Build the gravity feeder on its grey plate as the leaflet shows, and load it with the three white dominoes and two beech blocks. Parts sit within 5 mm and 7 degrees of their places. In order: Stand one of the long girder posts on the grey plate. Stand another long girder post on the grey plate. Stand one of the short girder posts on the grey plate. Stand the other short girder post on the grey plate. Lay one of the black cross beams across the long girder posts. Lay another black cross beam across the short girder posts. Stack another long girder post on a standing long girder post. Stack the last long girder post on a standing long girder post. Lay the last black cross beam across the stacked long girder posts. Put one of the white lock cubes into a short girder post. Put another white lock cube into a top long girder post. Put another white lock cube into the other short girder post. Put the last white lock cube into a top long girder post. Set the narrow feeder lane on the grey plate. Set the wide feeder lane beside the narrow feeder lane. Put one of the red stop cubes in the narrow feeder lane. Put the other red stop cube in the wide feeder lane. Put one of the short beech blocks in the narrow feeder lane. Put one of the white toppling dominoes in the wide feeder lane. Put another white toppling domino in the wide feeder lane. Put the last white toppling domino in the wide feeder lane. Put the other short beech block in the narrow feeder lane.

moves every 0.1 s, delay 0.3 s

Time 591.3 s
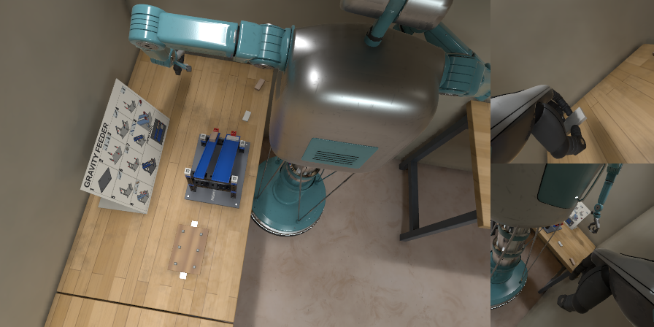C569 R623751452500600500400500500022t515522625i515573625m506543574e697714407 L445782462500600501488500401011t517473606i518436607m506456569e444670407

L500499500
hold
R500499500
hold
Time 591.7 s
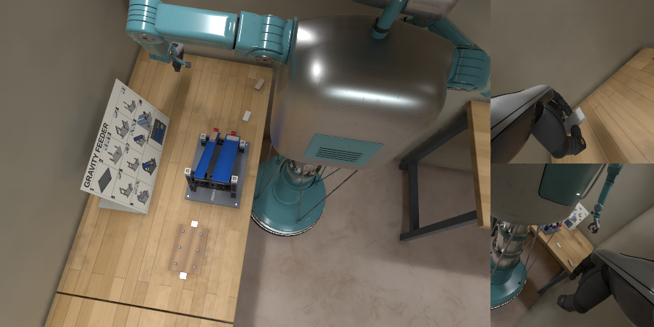C569 R623746453500600500400500500022t515522625i515573625m506543574e697708406 L445777462500600500488500401011t517473606i518436607m506456569e444665408

hold
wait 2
Le499502494
hold
Re500501499 Le499503492
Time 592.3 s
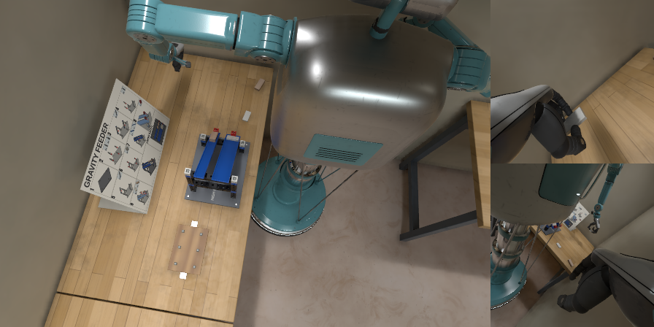C569 R623746452500600500400500500022t515522625i515573625m506543574e697708406 L445777463500600501488500401011t517473606i518436607m506456569e444665408

hold
Re500500499 Le500503493
hold
Re500499500 Le500504492
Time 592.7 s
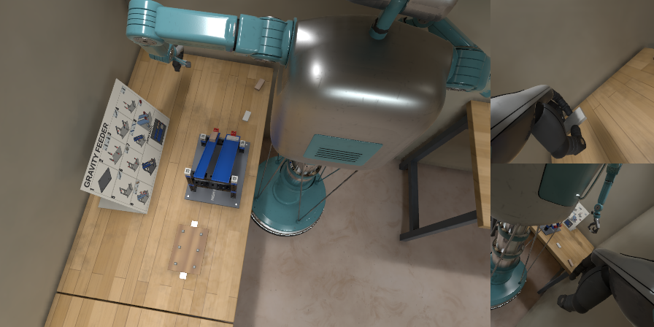C569 R623746453500600500400500500022t515522625i515573625m506543574e697709406 L445777462500600500488500401011t517473606i518436607m506456569e444666406

hold
Re500500500 Le500505491
hold
Re500500500 Le500505492
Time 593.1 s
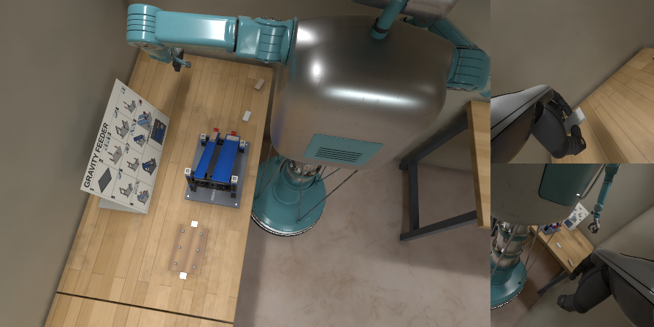C569 R623746452500600500400500500022t515522625i515573625m506543574e697709406 L445777462500600500488500401011t517473606i518436607m506456569e444667403

hold
Le501503494
hold
Re500501499 Le500503495
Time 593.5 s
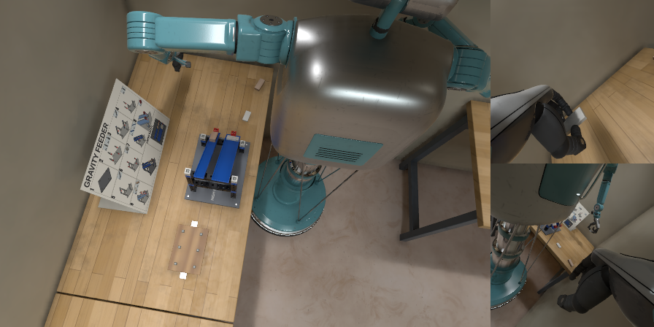C569 R623746452500600500400500500022t515522625i515573625m506543574e697709406 L445777462500600500488500401011t517473606i518436607m506456569e443669400

hold
hold
Re500499500 Le500503496
hold
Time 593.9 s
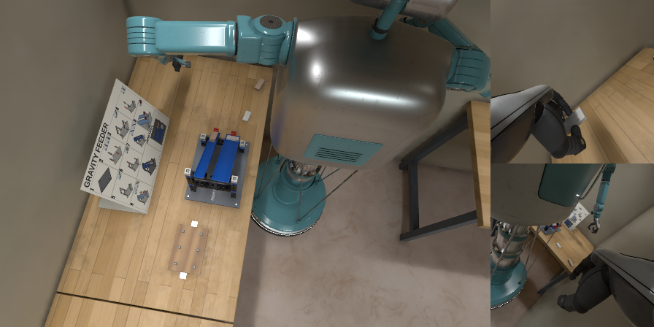C569 R623746453500600500400500500022t515522625i515573625m506543574e697709406 L445777462500600500488500401011t517473606i518436607m506456569e443670398

hold
hold
hold
Le501501498
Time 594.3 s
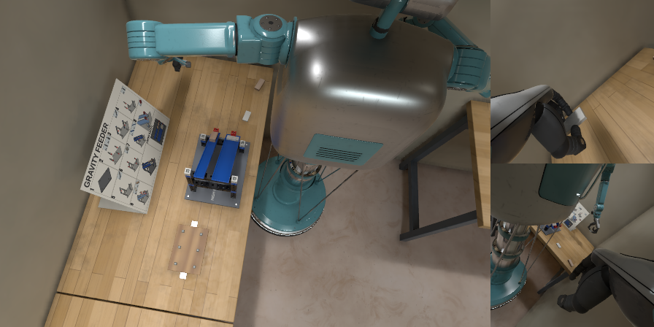C569 R623746453500600500400500500022t515522625i515573625m506543574e697709406 L445777463500600501488501401011t517473606i518436607m506456569e444671397

hold
Le501502497
L500500499
L505500495499500500500
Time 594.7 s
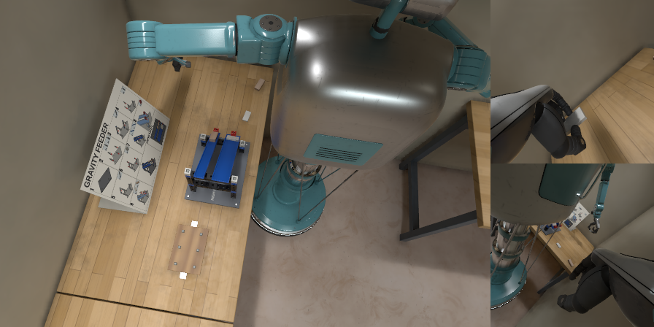C569 R623746453500600500400500500022t515522625i515573625m506543574e697709406 L445777463500600500488500401011t517473606i518436607m506456569e444671397

L510499489497500500500
L516500480495500501500
L520500472493501501500
L523500469493501500500e501485495
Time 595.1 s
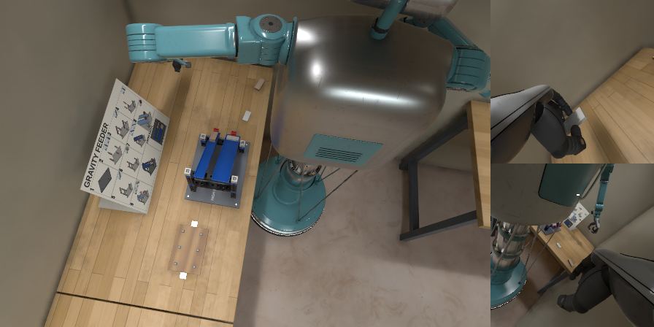C569 R623746453500600500400500500022t515522625i515573625m506543574e697709406 L446777462500600500488500401011t517473606i518436607m506456569e444672396

L522501468492500500500
L522502469492500500500
L522503469492501500500
L523501470493501501500
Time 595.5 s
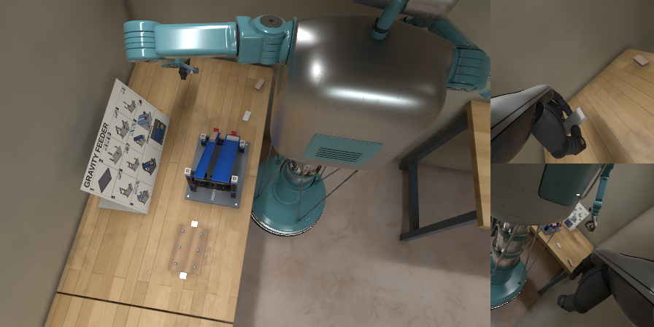C569 R623746452500600500400500500022t515522625i515573625m506543574e697709406 L453777451498600491487491401011t517473606i518436607m506456569e444667393

L524500469493500501500
L524500469492500500500
L523500469492501500500
L522500470492501500500
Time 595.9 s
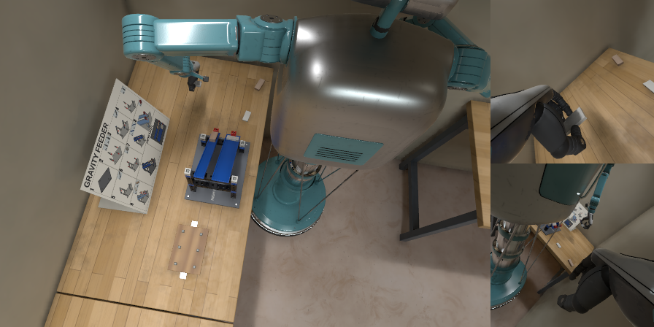C569 R623746453500600500400500500022t515522625i515573625m506543574e696709406 L462777437497598481487481403011t517473606i518436607m506456569e444663392

L521499469492500500500
L521502471492500500500
L520505472492500501500e498504515
L519508475492501501500
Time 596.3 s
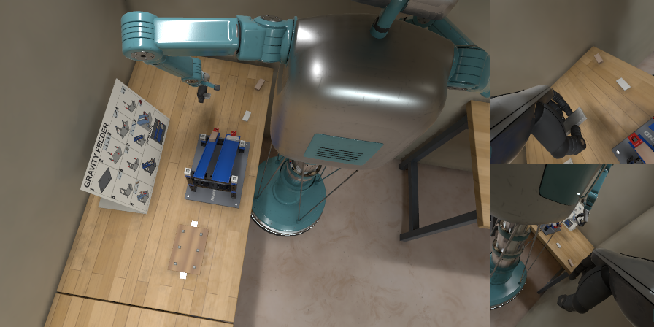C569 R623746453500600500400500500022t515522625i515573625m506543574e696708406 L471777423496595470486470406011t517473606i518436607m506456569e444660391

L519509475492501500500
L519509475492500500500
L520507475492500501500
L520507476492501501500
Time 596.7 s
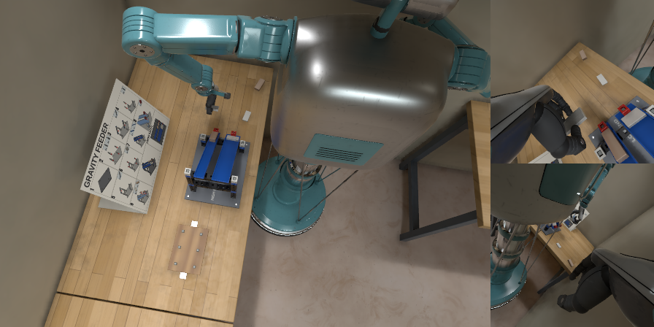C569 R623746452500600500400500500022t515522625i515573625m506543574e696708406 L479779411494591460487460410011t517473606i518436607m506456569e444662395

L519509476492501500500
L517509475492500500500
L516508475493500501500e505524518
L514508479495500501500
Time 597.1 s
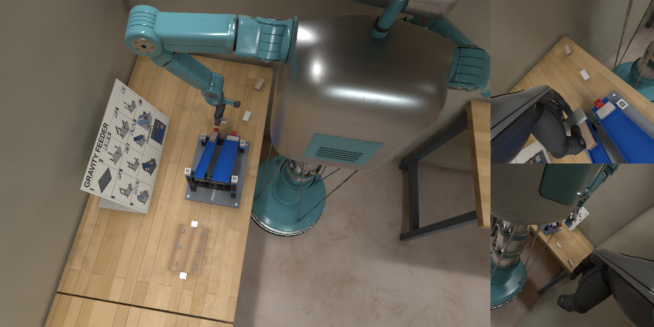C569 R623746452500600500400500500022t515522625i515573625m506543574e696708406 L487782400493586450487450415011t517473606i518436607m506456569e444669403

L512508485497501500500e504520507
L509509490
L507511490499500500500e504516501
L505509493
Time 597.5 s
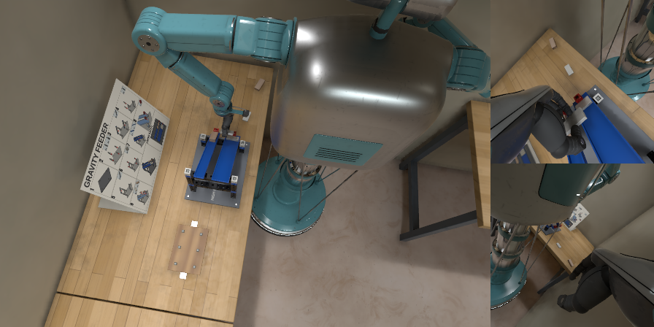C569 R623746452500600500400500500022t515522625i515573625m506543574e697709406 L493785389492581442487441420011t517473606i518436607m506456569e445678411

L502506494
L501504498
hold
hold
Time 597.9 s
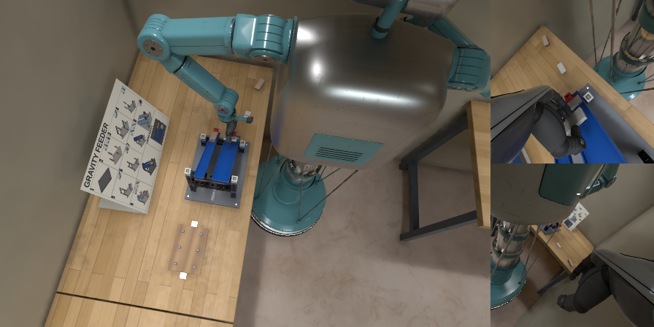C569 R623746453500600500400500500022t515522625i515573625m506543574e696708406 L496789385491580441487440421011t517473606i518436607m506456569e447685412

hold
L500500499
L500502499
L500504498
L501505497500500501500
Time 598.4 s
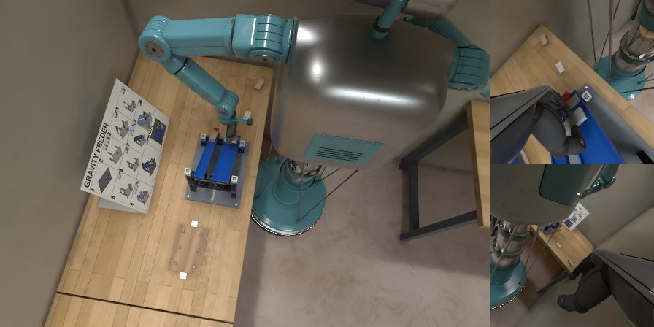C569 R623746452500600500400500500022t515522625i515573625m506543574e696708406 L496790384491580441487440421011t517473606i518436607m506456569e447686412

L501505496
L500505497499500501500
L499505498499500501500
L500503498500500501500
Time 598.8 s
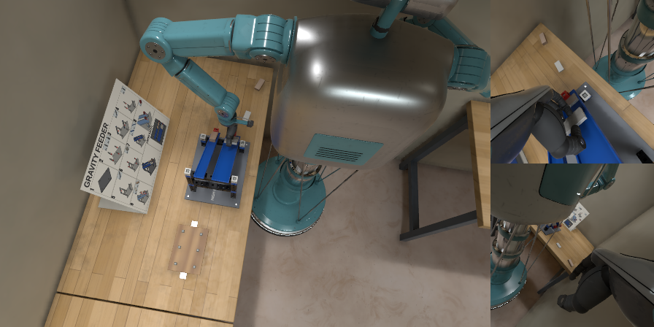C569 R623746452500600500400500500022t515522625i515573625m506543574e696708406 L496792383491580441487440421011t517473606i518436607m506456569e448688413

hold
L500500499
hold
hold
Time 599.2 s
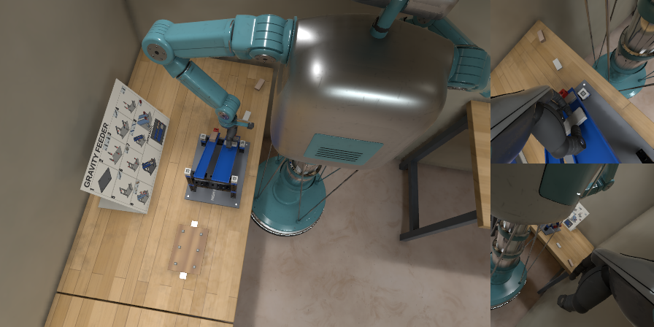C569 R623746453500600500400500500022t515522625i515573625m506543574e696708406 L496793382490580440488440421011t517473606i518436607m506456569e449690413

L500501500
hold
L500502500
L500503499
L500504498
L500503498
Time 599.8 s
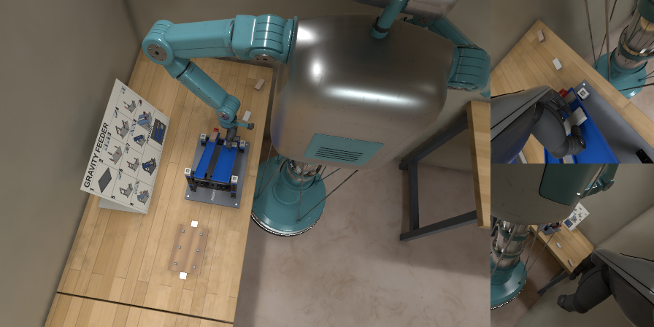C569 R623746452500600500400500500022t515522625i515573625m506543574e696708406 L496793382490580441488440421011t517473606i518436607m506456569e449690413

L500502499
L500502499
L500502499
L499502499
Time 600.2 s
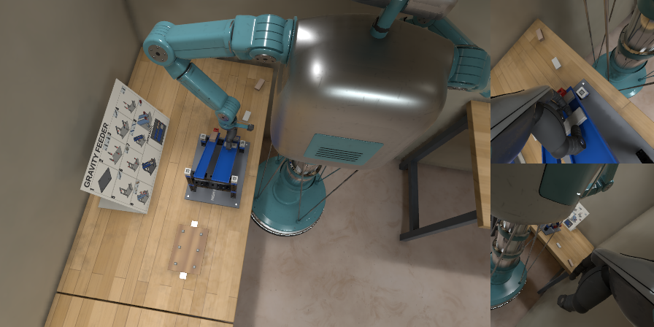C569 R623746452500600500400500500022t515522625i515573625m506543574e696708406 L496795381490580440488440421011t517473606i518436607m506456569e449692413

hold
hold
hold
hold
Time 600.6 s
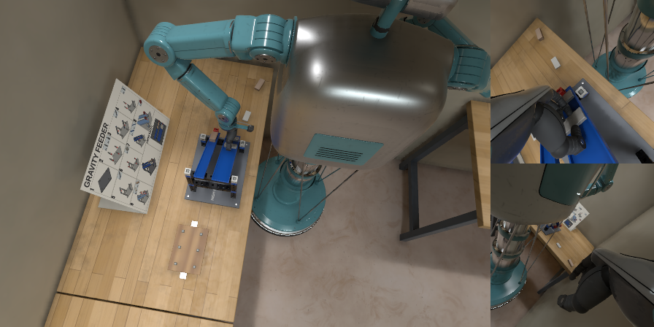C569 R623746452500600500400500500022t515522625i515573625m506543574e696708406 L496796381490580441488440421011t517473606i518436607m506456569e449692413

L500500500t500498499i501503499
L501500500m500500499
Lt500499500i500501500
Lt500501500i500499500m500500501
Lt500502500m500500501
Lt500503500i500498500
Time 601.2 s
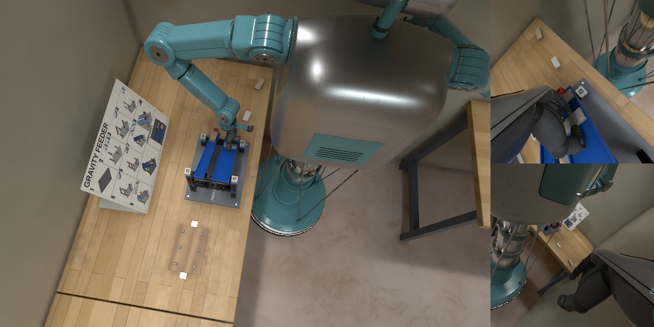C569 R623746452500600500400500500022t515522625i515573625m506543574e696708406 L496796381490580441488440421011t517472606i518436608m506456569e449692413

Lt499504500i499497500
Li499496500
Lt500501500
hold
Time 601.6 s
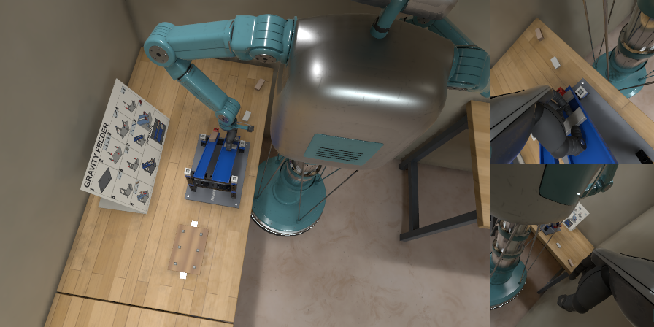C569 R623746452500600500400500500022t515522625i515573625m506543574e696708406 L496796381490580441488440421013t517474606i518435608m506456570e450692413

hold
L500499501i500499500
L500498502
L500497503i500499500m500500501
L500497503m500500503
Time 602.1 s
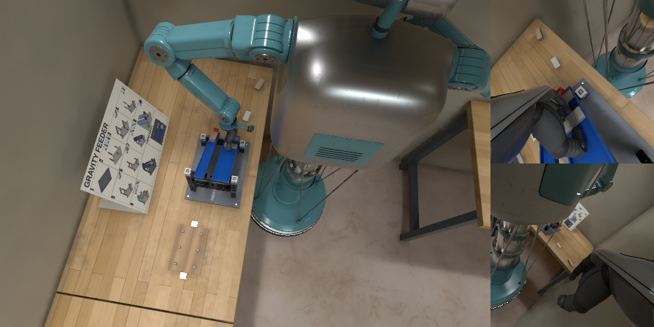C569 R623746452500600500400500500022t515522625i515573625m506543574e696708406 L496796381490580441488440421018t516476606i517431608m506456570e450692413

L500496503m500500503
L500496503m500500503
L500495503t500501500
L500492505
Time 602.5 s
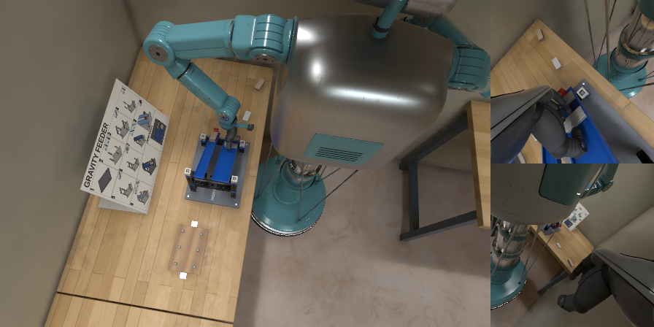C569 R623746452500600500400500500022t515522625i515573625m506543574e696708406 L496795382490580440488440421018t517476606i517430608m506456571e449691413

L500489508i500499500
L501488509
L502488508
L501490506
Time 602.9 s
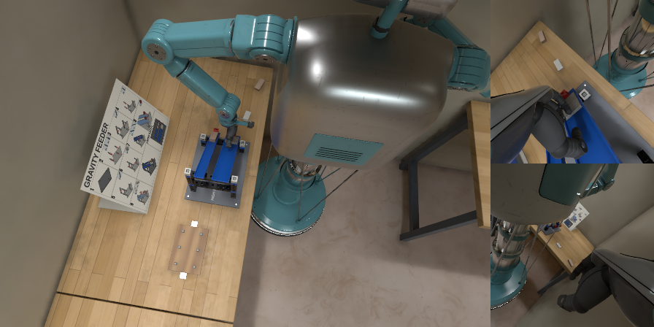C569 R623746452500600500400500500022t515522625i515573625m506543574e696708406 L496792383490580440488440421019t517477606i517430608m506457574e448689413

L500493504
L500497503
hold
hold
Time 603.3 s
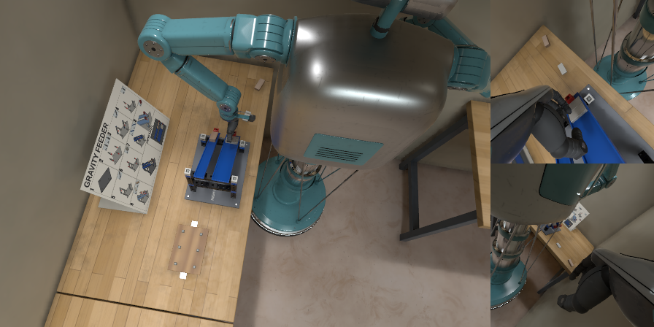C569 R623746453500600500400500500022t515522625i515573625m506543574e696708406 L497787387490580440488440421020t517477606i517429608m506457574e447684412

hold
L501500502501503499500
L502500506501507498500
L504500510502510496500
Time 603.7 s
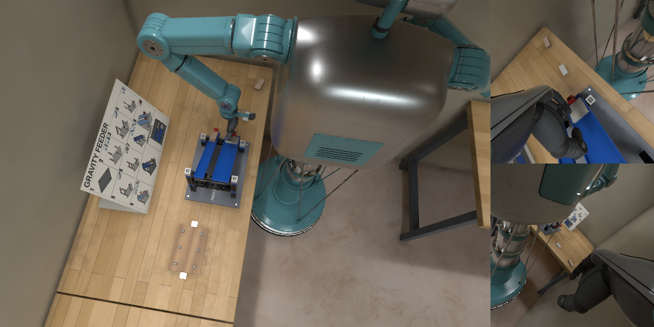C569 R623746453500600500400500500022t515522625i515573625m506543574e696708406 L497787387490580441488440421020t517477606i517429608m506457574e447684412

L505500513503513495500
L504501515503514495500
L504502515503515495500
L504501514503515494500
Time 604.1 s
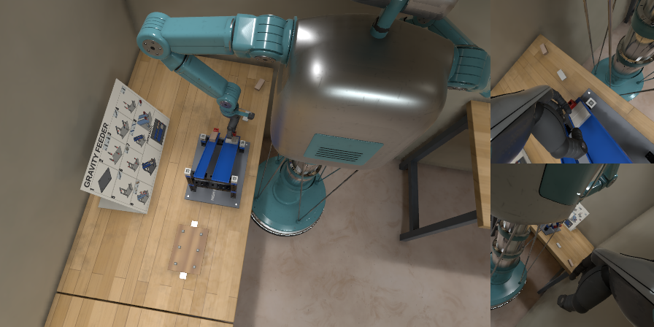C569 R623746453500600500400500500022t515522625i515573625m506543574e696708406 L498787390487581443477442422020t517477606i517429608m506457574e447683412

L503500514504514494500
L503500514504514495500
L504501515503514495500
L504500515503514495500
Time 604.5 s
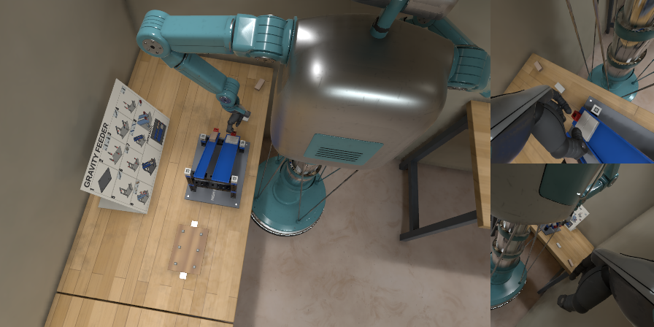C569 R623746453500600500400500500022t515522625i515573625m506543574e696708406 L499787397482585450456448427020t517477606i517429608m506457574e446682413

L503499515503515494500
L503499514503515494500
L504500514504514495500
L504501513504514495500
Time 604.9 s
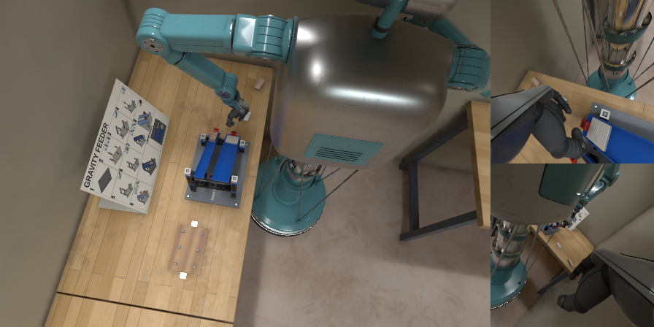C569 R623746453500600500400500500022t515522625i515573625m506543574e696708406 L501787403479589459438455436020t517477606i517429608m506457574e446681413

L503501514503514494500
L503501514503514494500
L503502515503514495500
L504504514503515495500
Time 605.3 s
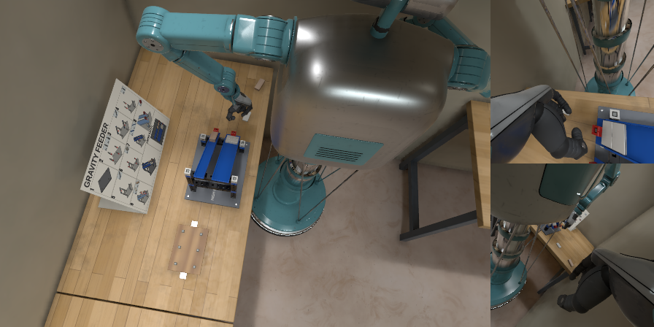C569 R623746452500600500400500500022t515522625i515573625m506543574e696708406 L503788409478592468422464449020t517477606i517429608m506457574e446680414

L504505512503515495500
L506507510503515495500
L507508510503514495500
L507509510503514494500
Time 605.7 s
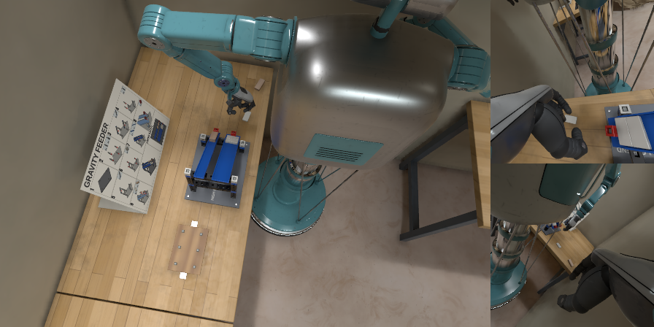C569 R623746452500600500400500500022t515522625i515573625m506543574e696708406 L504789416480595476410472465020t517477606i517429608m506457574e447680416

L507510510504515494500
L507510510504515495500e507508517
L506510510503515495500
L506510509503514494500e513505528
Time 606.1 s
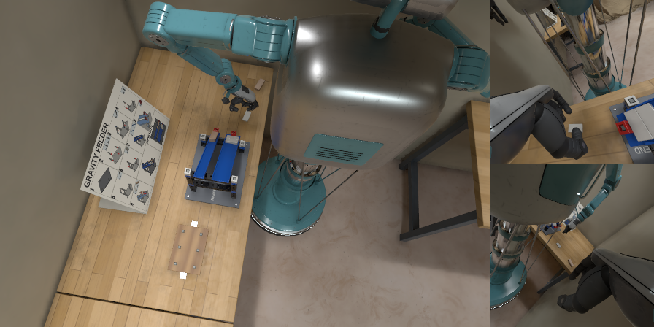C569 R623746452500600500400500500022t515522625i515573625m506543574e696708406 L508793420484597483403481484020t517477606i517429608m506457574e449683422

L504510511503514495500e516503533
L502510509503512497500e510505517
L502506508503509497500e501508497
L503504504501508497500
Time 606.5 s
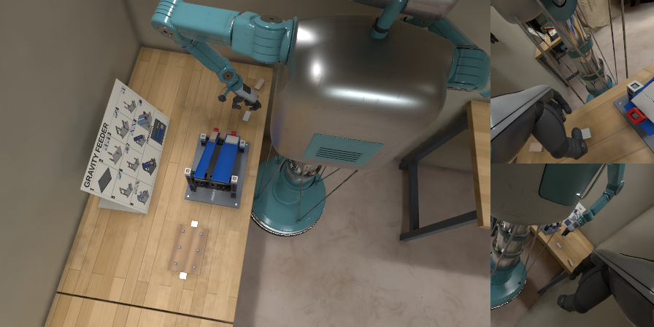C569 R623746453500600500400500500022t515522625i515573625m506543574e697709406 L511797424489599491401490504020t517477606i517429608m506457574e454686431

L504504505501508497500
L505507508502510496500
L505510509503512495500
L505512508503512495500
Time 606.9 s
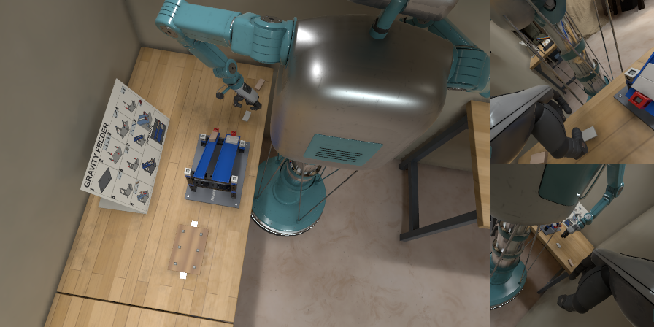C569 R623746452500600500400500500022t515522625i515573625m506543574e697709406 L512800427492600495402493517020t517477606i517429608m506457574e456689434

L504513506503510496500
L502517503502506498500
L501520501
L500521500
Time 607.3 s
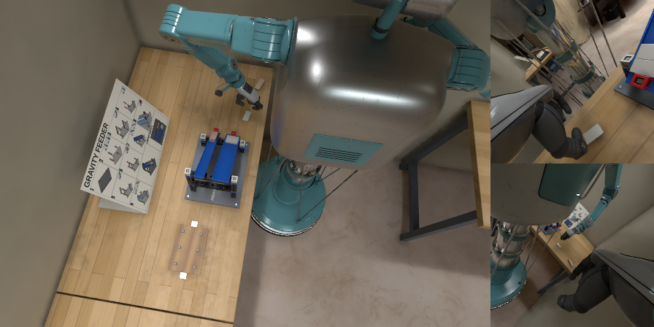C569 R623746452500600500400500500022t515522625i515573625m506543574e697709406 L514804431499600499405499533020t517477606i517429608m506457574e457694432

L500520500
L500516500
L500511501
hold
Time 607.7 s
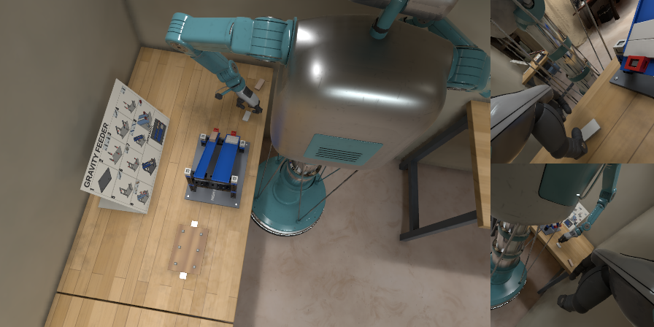C569 R623746453500600500400500500022t515522625i515573625m506543574e697709406 L515812431500600500407500536020t517477606i517429608m506457574e460701432

hold
hold
L499503500
L499507500
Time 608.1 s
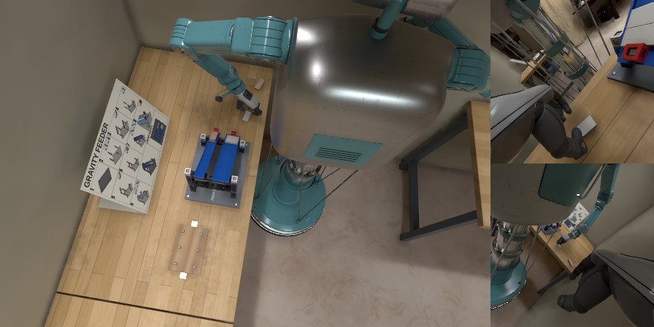C569 R623746453500600500400500500022t515522625i515573625m506543574e697709406 L515816432500600500407500536020t517477606i517429608m506457574e462705431

L498511500
L497513500500500499500
L497512499
L498511499
L500510500
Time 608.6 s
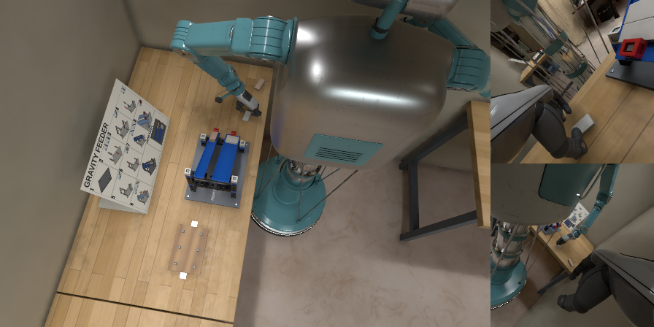C569 R623746452500600500400500500022t515522625i515573625m506543574e697709406 L514819432500600500407500536020t517477606i517429608m506457574e463707430

L500509500
L500506500
L500504500e504502503
L500504500
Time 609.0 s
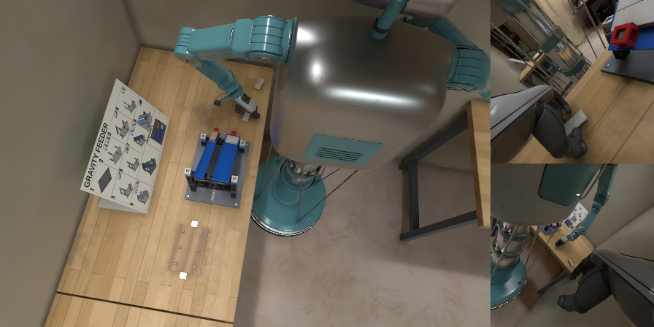C569 R623746452500600500400500500022t515522625i515573625m506543574e697709406 L514823431501600500407501536020t517477606i517429608m506457574e465712428

L500504501
hold
L499503499t500501500
Li499499501
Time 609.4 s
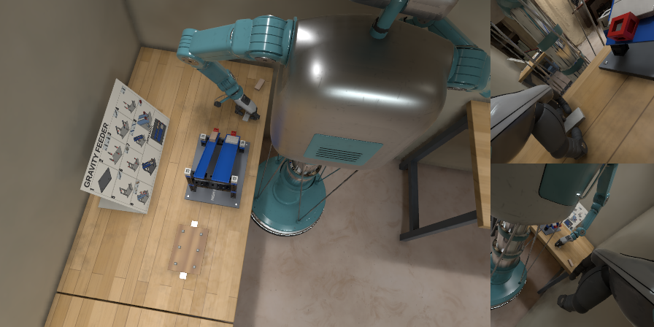C569 R623746452500600500400500500022t515522625i515573625m506543574e697709406 L514826432501600500407501536020t517477606i517429607m506457574e467713428

hold
Li499498502
Lt500501501
hold
Lt501496501i500504501
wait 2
Lt501497500i501504501
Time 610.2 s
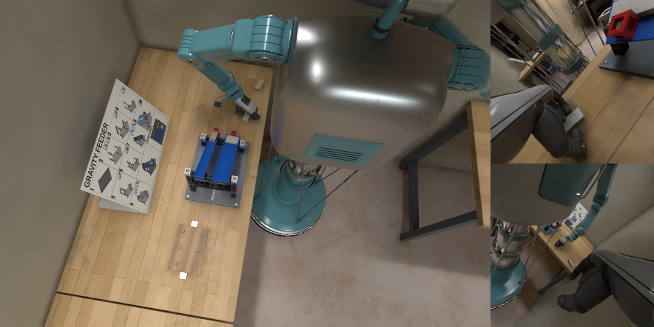C569 R623746452500600500400500500022t515522625i515573625m506543574e697709406 L514826432501600500407501536020t516477606i517429607m506457574e467713428

L500503499t501497500i501504501
Li500504501
Lt500497501i500504501
Lt499500500i500501500
